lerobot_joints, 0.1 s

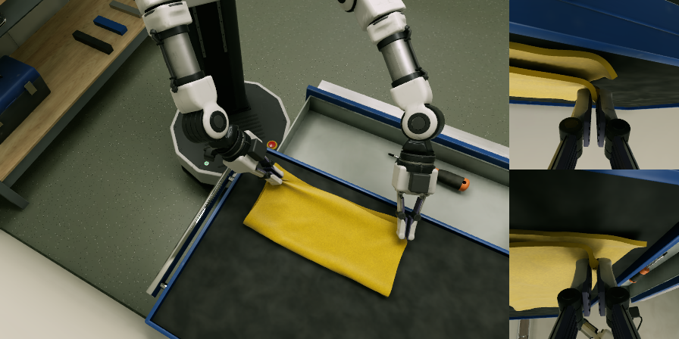R joints 121 -16 75 66 -38 -95, 701 2 995, 26 53 -81, -86 50 5, 4. L joints 99 3 33 49 -28 -64, 901 214 996, 70 -32 -64, 41 91 0, 4. Torso joints 700. Camera 1087 -117 1766, -47 9 -88, 28 96 -5
{"right_j1.pos": 121.0, "right_j2.pos": -15.9, "right_j3.pos": 74.7, "right_j4.pos": 65.8, "right_j5.pos": -38.0, "right_j6.pos": -95.0, "right_grip.pos": 5, "left_j1.pos": 98.7, "left_j2.pos": 2.9, "left_j3.pos": 32.6, "left_j4.pos": 48.5, "left_j5.pos": -27.6, "left_j6.pos": -63.7, "left_grip.pos": 4, "t1.pos": 699.7}

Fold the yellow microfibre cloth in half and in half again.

{"right_j1.pos": 120.9, "right_j2.pos": -16.0, "right_j3.pos": 74.8, "right_j4.pos": 65.8, "right_j5.pos": -38.1, "right_j6.pos": -95.3, "right_grip.pos": 0, "left_j1.pos": 99.0, "left_j2.pos": 3.0, "left_j3.pos": 33.4, "left_j4.pos": 49.3, "left_j5.pos": -27.2, "left_j6.pos": -64.6, "left_grip.pos": 0, "t1.pos": 699.7}
